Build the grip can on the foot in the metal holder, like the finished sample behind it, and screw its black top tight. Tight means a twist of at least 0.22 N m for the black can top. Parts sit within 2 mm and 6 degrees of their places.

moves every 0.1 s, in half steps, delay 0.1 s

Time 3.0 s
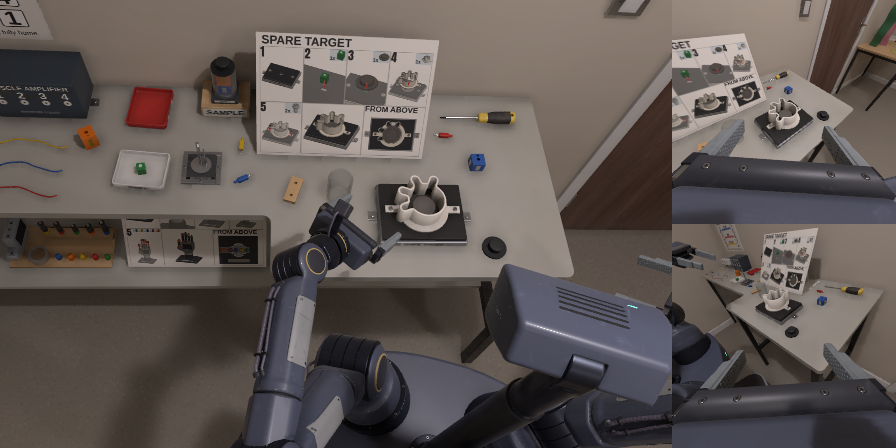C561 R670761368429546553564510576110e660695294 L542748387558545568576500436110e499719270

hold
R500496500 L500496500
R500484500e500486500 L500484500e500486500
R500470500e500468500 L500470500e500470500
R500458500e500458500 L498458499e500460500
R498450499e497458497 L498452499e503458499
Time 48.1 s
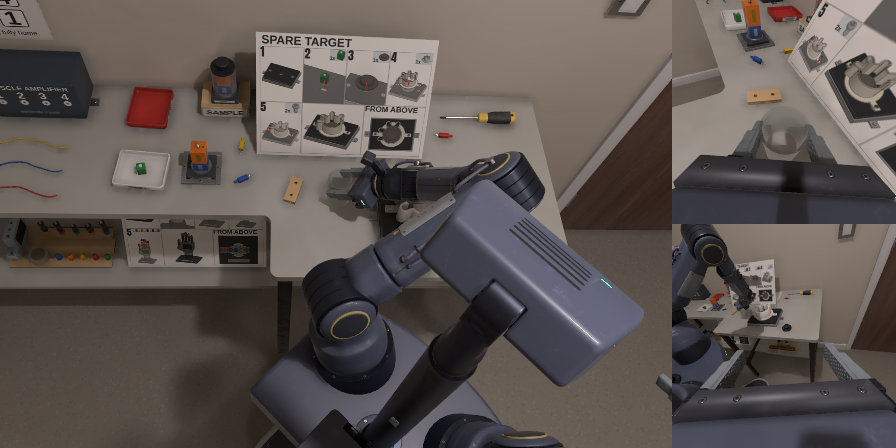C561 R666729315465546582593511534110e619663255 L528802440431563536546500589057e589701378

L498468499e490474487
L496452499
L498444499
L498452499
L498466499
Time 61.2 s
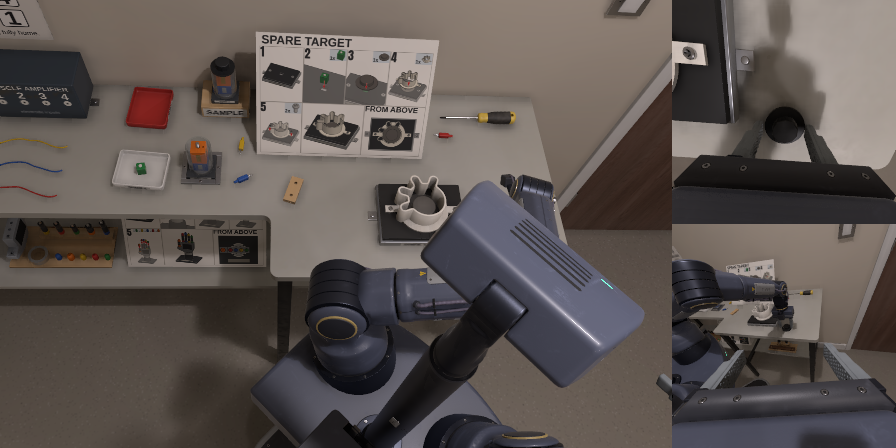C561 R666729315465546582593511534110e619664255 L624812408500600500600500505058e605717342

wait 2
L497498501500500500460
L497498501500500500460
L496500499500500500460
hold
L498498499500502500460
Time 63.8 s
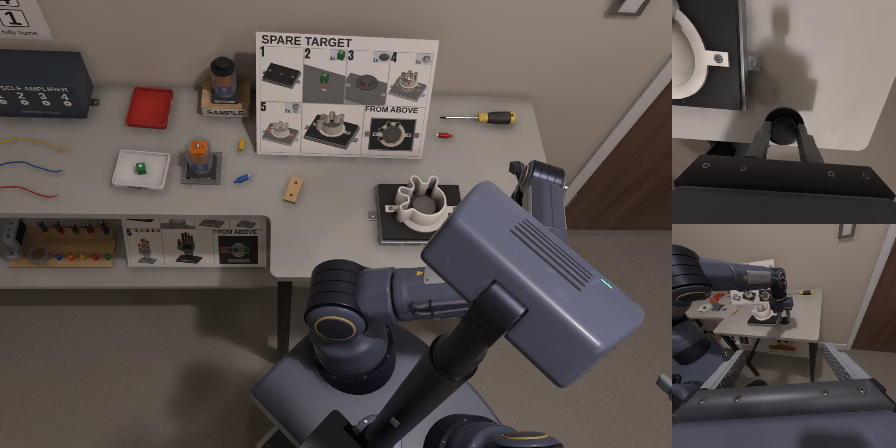C561 R666729315465546582593511534110e619664255 L624798408500600500600500506035e602708340

L437460514503482497500e487472495
L419454520503476497500e484468496
L410454523503474497500
L407460524503472497500
L403464524503472497500
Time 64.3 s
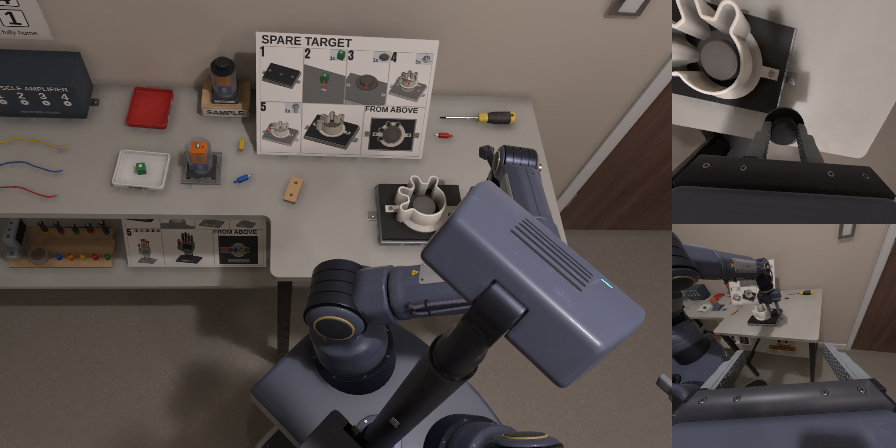C561 R666729315465546582593511534110e619663255 L605788413503600503597496525035e597699340

L400470525503472499500
L395480526504472500500
L393490527505472498500e489486534
L392496529505472498500
L397498528504474500500
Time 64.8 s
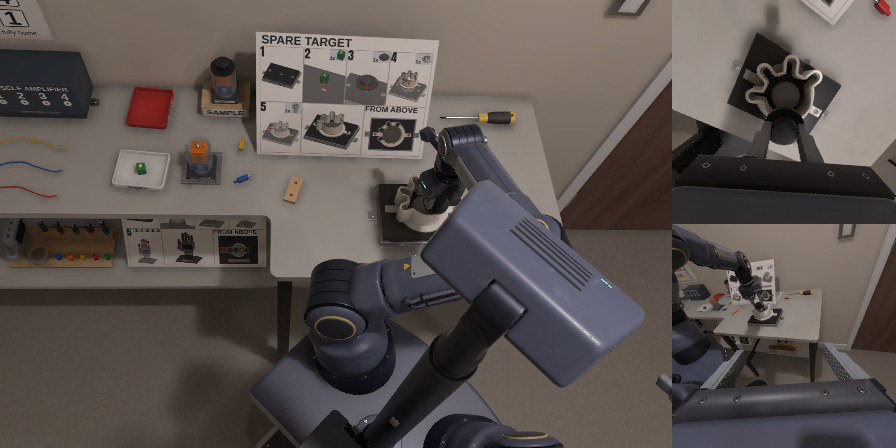C561 R666729315465546582593511534110e620663255 L577782421505600508586492550035e592692349

L395500528504474500500
L395500526504474500500
L394500525504472500500
L392500524504472500500e475496570
L393498527504472500500e470498570
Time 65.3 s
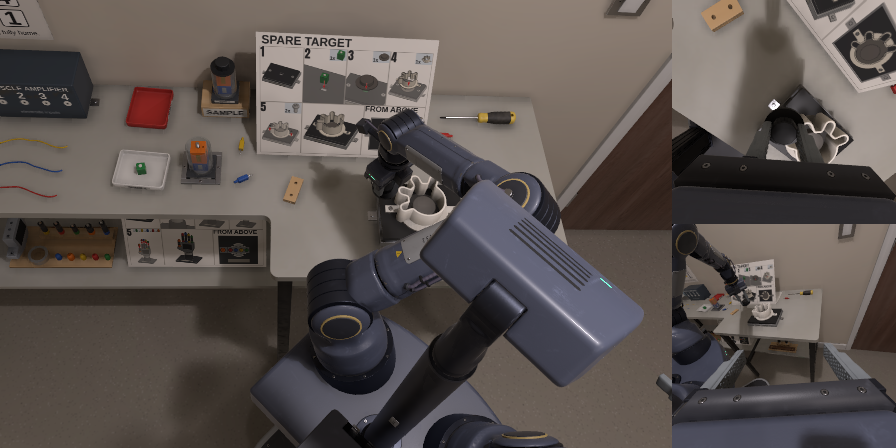C561 R666729315465546582593511534110e620663255 L548782428503599512570489570035e586689366

L397496526504474500500e465498568
L397498526506474500500
L395502528506474500500
L392502529506474502500
L395500528504472501500
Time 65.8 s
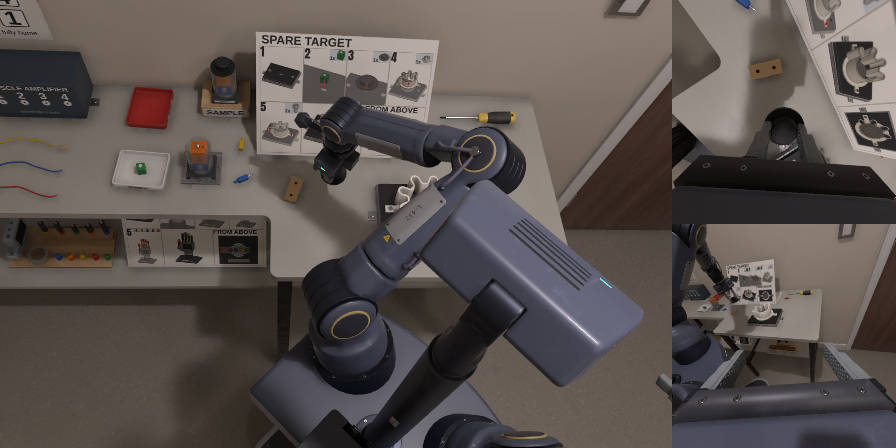C561 R666729315465546582593510534110e619664255 L516782437499598518548485586035e573689386

L397500528504472500500
L394500529506472502500e442518565
L395500526506474502500e444522560
L394500523506474502500e439524558
L392498522506474502500
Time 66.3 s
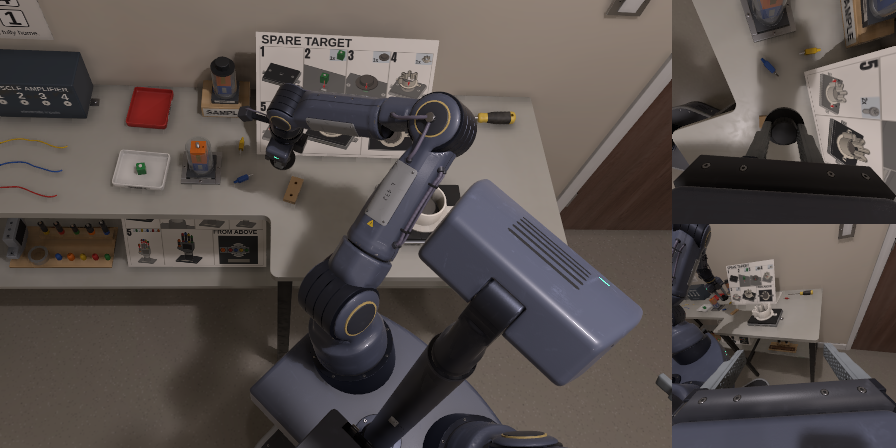C561 R666729315465546582593510534110e620663255 L491783445494598520527482595035e557693404

L391496522506472502500
L397498522506474502500
L403498522505474504500
L420498518503480503500
L442498512504486501500
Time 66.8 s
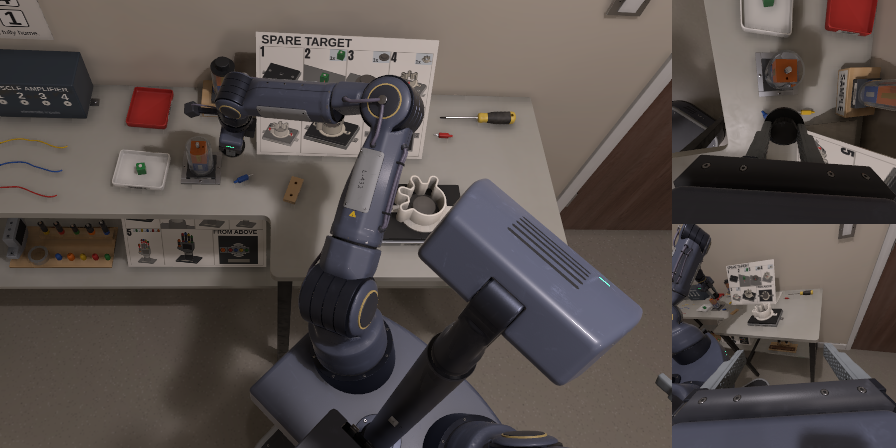C561 R666729315465546582593511534110e620663255 L461783452486597522502478598035e539701415

L467496507502492501500
L484496502502496501500
L493498502
L496498500500498500500
hold
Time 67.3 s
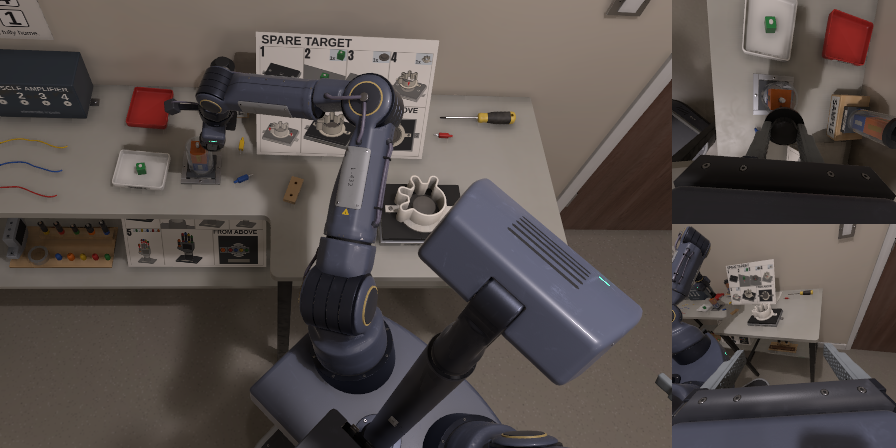C561 R666729315465546582593511534110e620663255 L456782453485596522498477597035e535703417

hold
L499498497
hold
L500498496
hold
L501498496
hold
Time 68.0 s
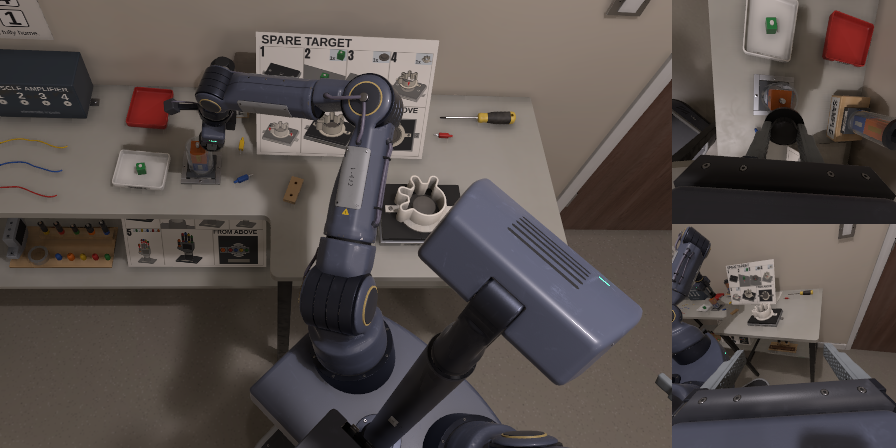C561 R666729315465546582593510534110e620663255 L456782453485596522497478597035e535702416

hold
hold
L488498497
L475500497
L465500495502500501500
L461502495
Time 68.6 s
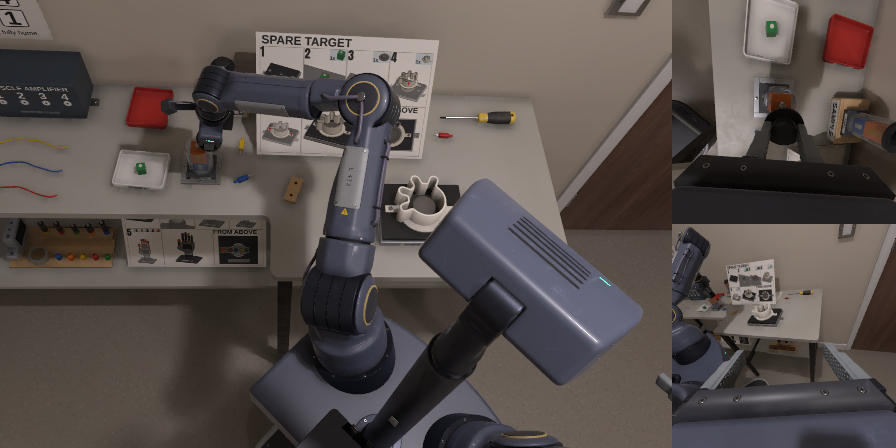C561 R666729315465546582593510534110e620663255 L452782453485596522497478597035e532703417

L471504497
L484510498
L493510497
L496508499
L501506498
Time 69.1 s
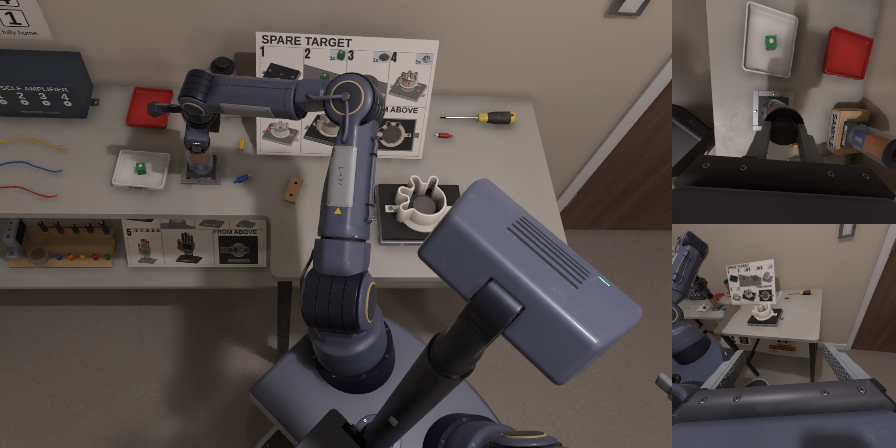C561 R666729315465546582593510534110e620663255 L447785452484596522497477597035e528705419

L500504500
hold
L497500501498500499500
L497502501493500495500
L497502503487500490500
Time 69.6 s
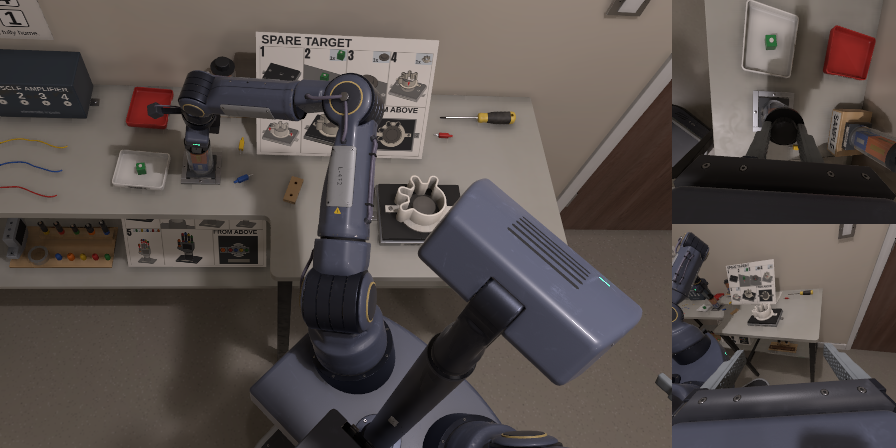C561 R666729315465546582593510534110e620663255 L447786453485597521497478598035e527707419

L495502502482500486500
L496502500480500486500
L499502497480500486500
L499502497482500486500
L499504497490500492500
